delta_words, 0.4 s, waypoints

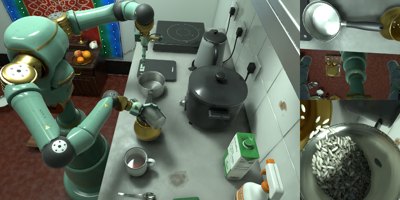R 14 639 481, 89 44 -9, 44 -81 38, 56, tips 0 -34 96, 0 33 97. L -21 513 684, 0 100 0, -10 0 -100, 83, tips 0 50 96, 0 -49 97. Camera 1720, 0 75 66, 100 0 0

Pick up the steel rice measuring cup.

R left 2 up 2 away 4 tipnear 4 ccw 1 tipright 2 close 14t500531493i500456482 L up 1
